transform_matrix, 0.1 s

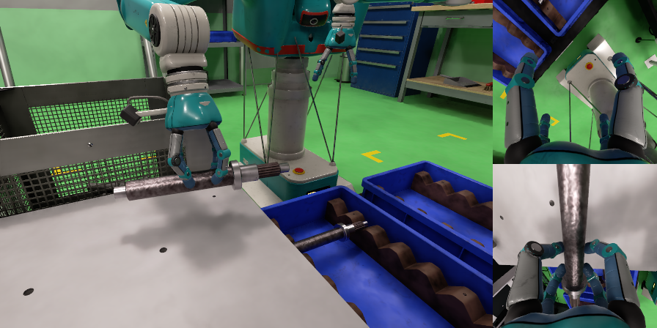R 559 -545 529, 29 0 -96, -50 85 -15, 37, tips 0 -27 122, 24 0 122, 0 24 122, -26 0 122. L 287 -42 610, 0 0 -100, 0 -100 0, 126, tips 0 73 123, 73 0 123, 0 -73 123, -73 0 123. Camera 936 -657 745, -80 40 -45, 44 90 1
right matrix: -0.815 -0.504 0.286 0.559 -0.526 0.851 0.002 -0.545 -0.244 -0.149 -0.958 0.529; gripper: 0.037; thumb: 0.000 -0.027 0.122; index: 0.024 0.000 0.122; middle: 0.000 0.024 0.122; ring: -0.026 0.000 0.122
left matrix: 1.000 0.000 -0.001 0.287 0.000 -1.000 -0.002 -0.042 -0.001 0.002 -1.000 0.610; gripper: 0.126; thumb: 0.000 0.073 0.123; index: 0.073 0.000 0.123; middle: 0.000 -0.073 0.123; ring: -0.073 0.000 0.123

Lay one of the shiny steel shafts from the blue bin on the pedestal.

right matrix: -0.820 -0.483 0.308 0.567 -0.508 0.861 -0.001 -0.592 -0.265 -0.157 -0.951 0.530; gripper: 0.023; thumb: 0.000 0.005 0.104; index: -0.016 -0.002 0.092; middle: -0.002 -0.016 0.092; ring: 0.016 -0.002 0.091
left matrix: 1.000 0.000 0.000 0.287 0.000 -1.000 -0.003 -0.042 0.000 0.003 -1.000 0.610
